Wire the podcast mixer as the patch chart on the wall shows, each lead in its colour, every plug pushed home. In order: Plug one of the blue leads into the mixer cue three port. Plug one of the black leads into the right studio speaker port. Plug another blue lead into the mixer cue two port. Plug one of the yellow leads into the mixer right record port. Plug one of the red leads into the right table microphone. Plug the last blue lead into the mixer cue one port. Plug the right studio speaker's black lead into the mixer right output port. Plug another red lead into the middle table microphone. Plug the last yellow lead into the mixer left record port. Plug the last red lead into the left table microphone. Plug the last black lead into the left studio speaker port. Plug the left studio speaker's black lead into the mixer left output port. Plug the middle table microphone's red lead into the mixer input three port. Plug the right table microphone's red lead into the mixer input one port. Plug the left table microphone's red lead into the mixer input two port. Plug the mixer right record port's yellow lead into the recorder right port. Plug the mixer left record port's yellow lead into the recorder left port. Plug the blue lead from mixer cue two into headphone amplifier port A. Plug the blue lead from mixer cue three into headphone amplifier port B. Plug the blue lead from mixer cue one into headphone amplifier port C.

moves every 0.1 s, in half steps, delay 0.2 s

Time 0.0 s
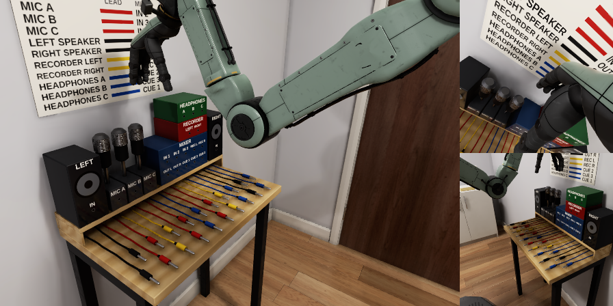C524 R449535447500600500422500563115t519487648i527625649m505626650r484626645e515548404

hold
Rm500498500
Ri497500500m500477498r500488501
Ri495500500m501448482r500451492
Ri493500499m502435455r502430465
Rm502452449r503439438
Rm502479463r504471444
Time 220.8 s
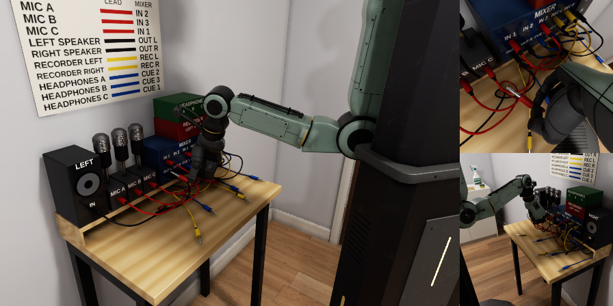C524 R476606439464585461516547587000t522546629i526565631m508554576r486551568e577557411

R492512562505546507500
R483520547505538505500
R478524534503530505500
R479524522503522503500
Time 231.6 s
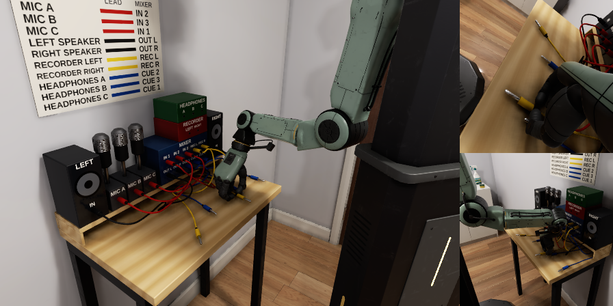C524 R508636469513599512429517432003t522539629i524572630m508552589r486548580e570556421

Rt500499500i500496501
R502504500i500496501
Rt500497500i500496501
Ri500496501
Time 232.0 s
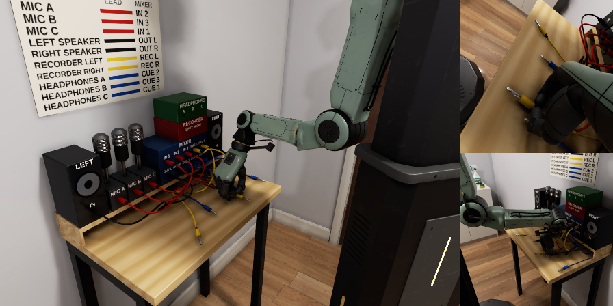C524 R508636469513599512429517432000t522543629i525568630m508552589r486548580e570556421

Rt500503499i500499500
Rt501507498i501497498m500500498r500500497
Rt501510497i501495497m500500496r500500496
Rt500505499i500497499
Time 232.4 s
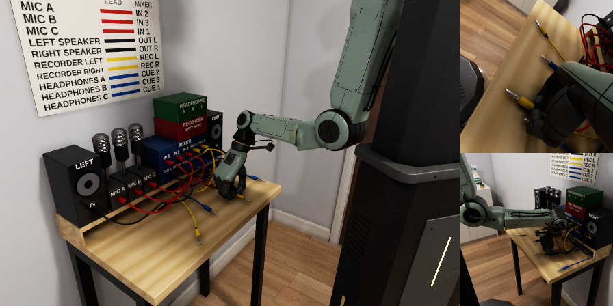C524 R508636469513599512429517432000t522541629i525563630m508552589r486548580e570556421

Ri500498499m500500496r500500496
Rt501505498i501497498m500500496r500501497
Ri501496498
Rt501506498i501495498m500501497r500501498
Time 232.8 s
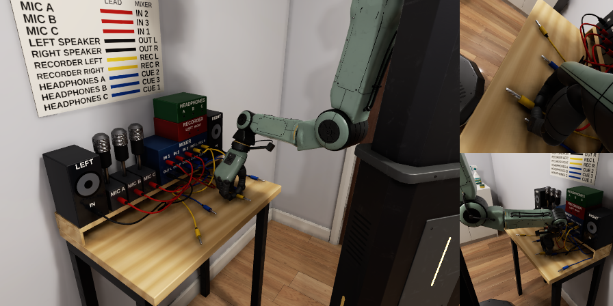C524 R508636469513599512429517432000t522544628i525564630m508552585r487548575e570556421

hold
R502496498t501507497i501494497m500501498r500501498
R505488497500506500500
R507476497498516502500t501508496i501493496m500500497r500501497
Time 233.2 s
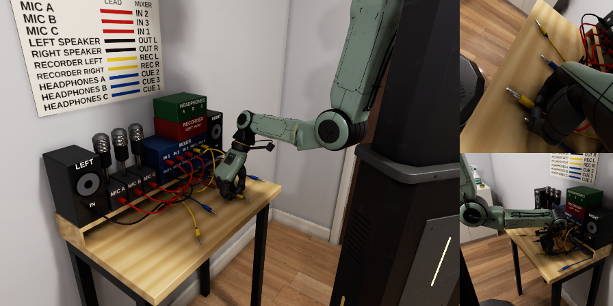C524 R508636469513599512429517432000t522544628i525563630m508553581r486550572e570556421

R507468495497528503500t501505498i501496498m500500497r500501497
R507462495497544505500m500500497
R509458498497556503500i501495497r500501498
R506460499496564499500t501507497i501494497
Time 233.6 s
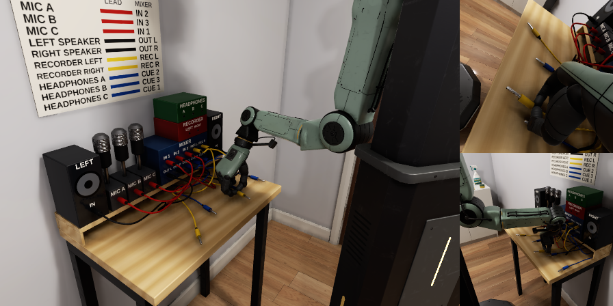C524 R509631469513599509421515441000t522545628i525564630m508553578r486551569e573557417

R503462503497568497500t501508496i501493496m500501499
R502464502497568493500t501509496i501492496
R502466500496564491500t501510495i501491495
R502466502494564492500
